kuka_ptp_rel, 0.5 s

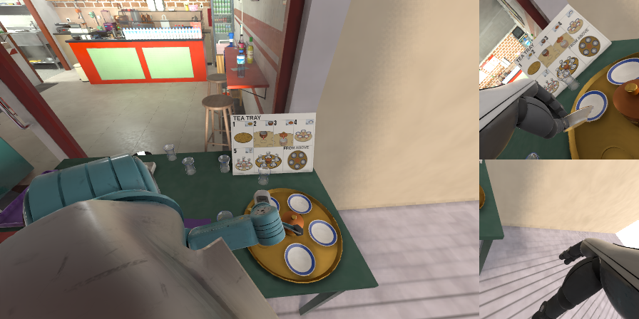R joints 3 31 -3 137 23 -95 24, 383 -277 211, 0 0 -100, 100 0 0, 96, tips 15 -12 123, 21 106 124, 4 106 125. L joints -4 19 -26 126 -35 -101 72, 355 289 124, 13 17 -98, -59 -78 -21, 0, tips 15 -42 123, 20 -54 124, 5 -58 123. Torso joints 430. Base. Head 52 42. Camera 85 66 673, 46 59 -67, 79 -62 0

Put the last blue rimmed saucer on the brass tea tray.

L: PTP_REL {A1 -0.78, A2 -3.29, A3 -5.57, A4 -3.61, A5 -5.16, A6 0.27, A7 4.04}
L: SET_middle({middle_x 0.0, middle_y 1.0, middle_z 0.0})
